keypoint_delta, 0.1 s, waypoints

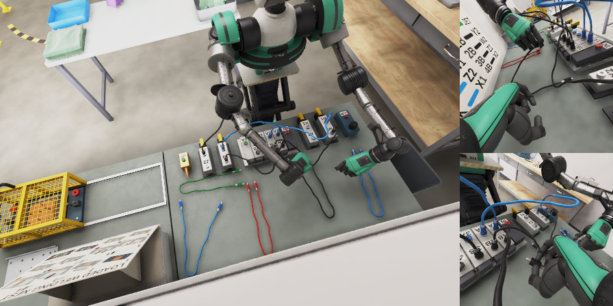R 181 875 382, -16 96 22, 80 0 60, 2, tips 18 35 105, 18 58 108, 7 45 63, -10 43 56, -22 41 51. L 407 915 381, -10 97 20, 91 0 42, 12, tips 17 -28 107, 17 -66 108, 6 -43 74, -10 -40 66, -22 -39 59. Base. Camera 992, -8 89 45, 100 9 0

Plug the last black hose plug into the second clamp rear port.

R499500500504499502497499497t502514492i503486492m500499501r500500500l500500500 L450502494501495516492495514t499500500i500500500m501500500r500500500l500500500 B500500500
